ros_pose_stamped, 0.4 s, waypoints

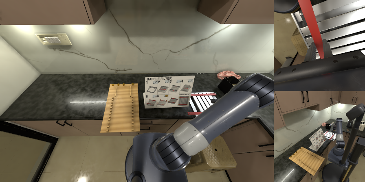R 340 -468 100, 0 0 -100, 100 3 0, 21. Base. Head 0 52. Camera 16 152 787, 62 0 -78, 0 -100 0
pose: {position: {x: 0.3398, y: -0.4685, z: 0.0999}, orientation: {x: -0.695, y: -0.719, z: -0.001, w: 0.002}}
gripper: {position: 0.0213}
base: {forward: 0.0000, left: 0.0000, turn_left: 0.000}
head: {pan: 0.000, tilt: 0.899}

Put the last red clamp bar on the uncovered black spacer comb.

pose: {position: {x: 0.3358, y: -0.5648, z: 0.0870}, orientation: {x: -0.695, y: -0.719, z: 0.001, w: 0.000}}
gripper: {position: 0.0003}
base: {forward: 0.0000, left: -0.0001, turn_left: 0.000}
head: {pan: -0.001, tilt: 0.898}
